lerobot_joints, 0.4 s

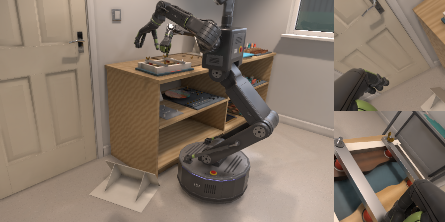R joints 88 34 -82 68 120 -82 -69, 529 -132 912, 0 0 -100, -22 98 0, 0, tips 21 44 80, 18 45 124, 6 43 75, -10 40 67, -22 39 60. L joints 67 121 -39 126 110 -72 14, 283 431 1057, 0 0 -100, -100 0 0, 96, tips 15 12 123, 21 -106 124, 4 -106 125, -13 -107 122, -28 -104 102. Torso joints 324. Base. Camera -587 1580 1254, 50 -78 -37, -83 -55 3
{"right_j1.pos": 88.3, "right_j2.pos": 33.7, "right_j3.pos": -81.8, "right_j4.pos": 68.5, "right_j5.pos": 120.3, "right_j6.pos": -82.2, "right_j7.pos": -68.6, "right_grip.pos": 0, "right_thumb_x.pos": 21.0, "right_thumb_y.pos": 43.9, "right_thumb_z.pos": 80.3, "right_index_x.pos": 17.6, "right_index_y.pos": 45.1, "right_index_z.pos": 123.6, "right_middle_x.pos": 5.9, "right_middle_y.pos": 43.5, "right_middle_z.pos": 74.7, "right_ring_x.pos": -9.8, "right_ring_y.pos": 39.9, "right_ring_z.pos": 66.6, "right_little_x.pos": -21.9, "right_little_y.pos": 38.5, "right_little_z.pos": 59.9, "left_j1.pos": 67.0, "left_j2.pos": 120.9, "left_j3.pos": -38.6, "left_j4.pos": 125.6, "left_j5.pos": 109.5, "left_j6.pos": -71.6, "left_j7.pos": 14.4, "left_grip.pos": 100, "left_thumb_x.pos": 15.1, "left_thumb_y.pos": 12.0, "left_thumb_z.pos": 123.1, "left_index_x.pos": 21.1, "left_index_y.pos": -105.7, "left_index_z.pos": 124.2, "left_middle_x.pos": 4.0, "left_middle_y.pos": -106.2, "left_middle_z.pos": 125.3, "left_ring_x.pos": -12.5, "left_ring_y.pos": -106.9, "left_ring_z.pos": 121.5, "left_little_x.pos": -28.1, "left_little_y.pos": -104.4, "left_little_z.pos": 102.2, "t1.pos": 324.5, "forward.pos": 0.0, "left.pos": 0.0, "turn_left.pos": 0.0}

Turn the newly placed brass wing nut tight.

{"right_j1.pos": 88.4, "right_j2.pos": 27.5, "right_j3.pos": -81.2, "right_j4.pos": 59.6, "right_j5.pos": 119.7, "right_j6.pos": -83.8, "right_j7.pos": -70.9, "right_grip.pos": 0, "right_thumb_x.pos": 21.9, "right_thumb_y.pos": 44.0, "right_thumb_z.pos": 80.1, "right_index_x.pos": 17.7, "right_index_y.pos": 47.1, "right_index_z.pos": 124.6, "right_middle_x.pos": 6.4, "right_middle_y.pos": 43.5, "right_middle_z.pos": 75.4, "right_ring_x.pos": -9.8, "right_ring_y.pos": 39.9, "right_ring_z.pos": 66.5, "right_little_x.pos": -22.1, "right_little_y.pos": 38.5, "right_little_z.pos": 60.7, "left_j1.pos": 66.9, "left_j2.pos": 120.8, "left_j3.pos": -38.5, "left_j4.pos": 125.5, "left_j5.pos": 109.4, "left_j6.pos": -71.6, "left_j7.pos": 14.5, "left_grip.pos": 100, "left_thumb_x.pos": 15.1, "left_thumb_y.pos": 12.0, "left_thumb_z.pos": 123.1, "left_index_x.pos": 21.1, "left_index_y.pos": -105.7, "left_index_z.pos": 124.2, "left_middle_x.pos": 4.0, "left_middle_y.pos": -106.2, "left_middle_z.pos": 125.3, "left_ring_x.pos": -12.5, "left_ring_y.pos": -106.9, "left_ring_z.pos": 121.5, "left_little_x.pos": -28.1, "left_little_y.pos": -104.4, "left_little_z.pos": 102.2, "t1.pos": 324.4, "forward.pos": -0.2, "left.pos": 0.0, "turn_left.pos": 0.0}
